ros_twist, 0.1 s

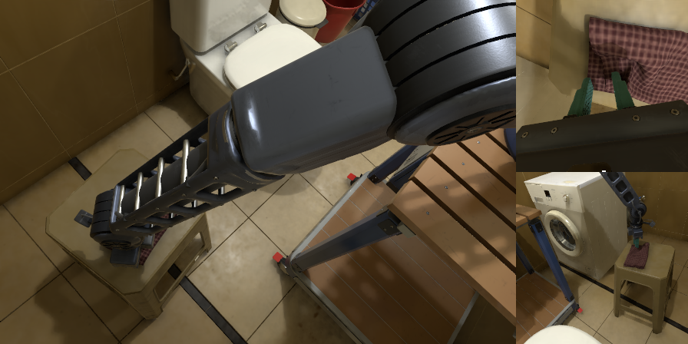R 608 614 531, -2 3 -100, 65 -76 -4, 30. Camera 426 634 1330, 14 -41 -90, -71 -68 20

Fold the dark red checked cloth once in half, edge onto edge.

twist: {linear: {x: 0.002, y: 0.000, z: -0.015}, angular: {x: 0.00, y: 0.00, z: 0.00}}
gripper: {position: 0.030}
